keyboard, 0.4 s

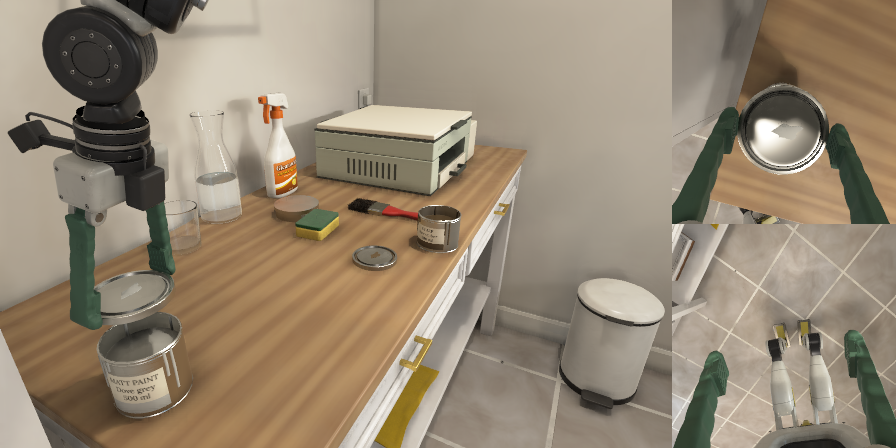R 529 49 480, 0 100 0, 97 0 25, 124. L -242 258 412, -18 98 7, 36 0 93, 96. Camera 415, -1 42 91, 100 3 0

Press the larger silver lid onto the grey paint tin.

L> a2 f30 w2 x14
